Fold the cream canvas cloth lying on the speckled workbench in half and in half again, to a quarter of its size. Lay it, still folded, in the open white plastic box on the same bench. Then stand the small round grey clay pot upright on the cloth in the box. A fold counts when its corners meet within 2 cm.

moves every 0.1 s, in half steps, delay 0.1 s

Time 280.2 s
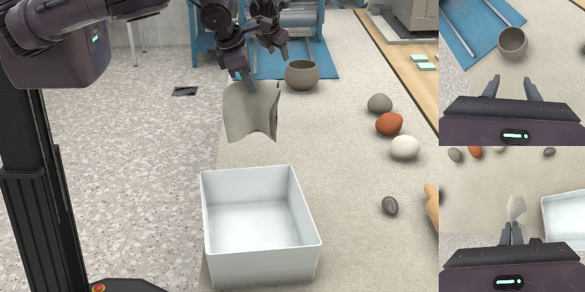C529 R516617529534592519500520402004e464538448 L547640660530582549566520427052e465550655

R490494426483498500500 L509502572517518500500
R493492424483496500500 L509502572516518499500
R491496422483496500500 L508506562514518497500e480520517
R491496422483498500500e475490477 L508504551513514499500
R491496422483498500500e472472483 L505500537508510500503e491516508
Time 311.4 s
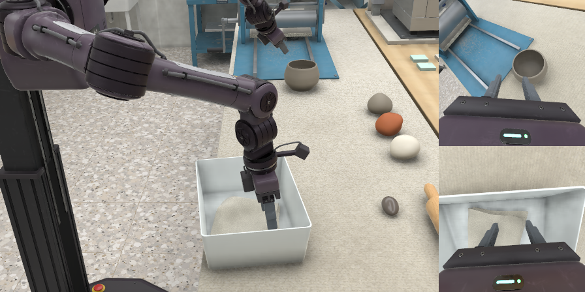C529 R521670473513599499507498400060e458566435 L552642686542572556548534419045e455558663

R504500501496528493507
R506500500497528494500e514502514
R507500499497524494500
R506500500497520494500
R503500500497516497500
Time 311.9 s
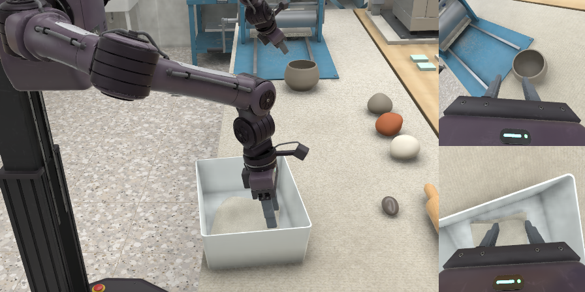C529 R523670474518598492481496402057e459566437 L552642686542572556548534419045e455558663

R501500499499510499503
hold
R499500499500502500496
hold
hold
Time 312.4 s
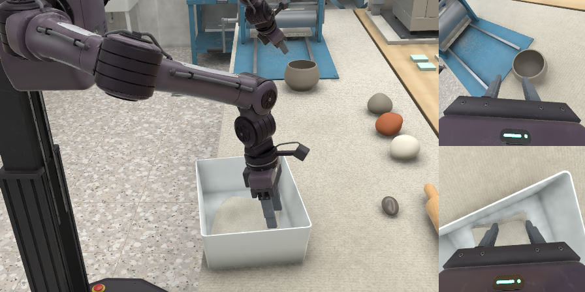C529 R524670474518598490474495404060e461567438 L551642686542572556548534419045e455558663

R497498500499498499506
hold
R499498499501500499500
hold
hold
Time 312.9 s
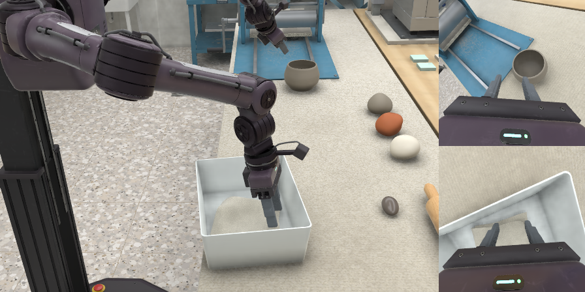C529 R524670474519598490475495403056e461567438 L551642686542572556548534419045e455558663

hold
R497502497500506500500
R500506497500512500500
R503510497500516500500
R501512496500520500500
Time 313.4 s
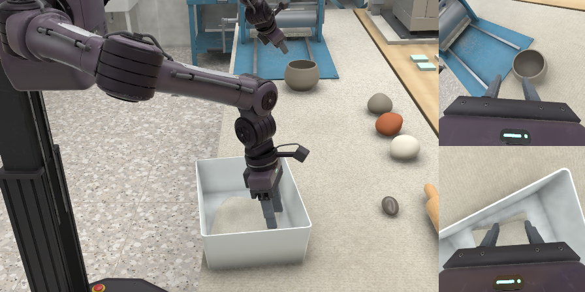C529 R524671474518598489469495405056e461568438 L551642686542572556548534419045e455558663

R499514499500516500500
R499516499500512500500
R499516499
R497518497
R497518497
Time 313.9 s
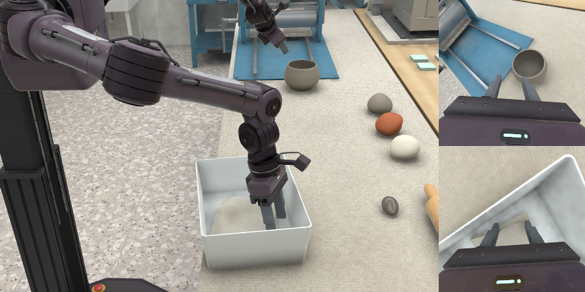C529 R525675474517598487458495409056e463571441 L552642686542572556548534419045e455558663

R499516499
R499512499
R496510499
R496506499
R496504499
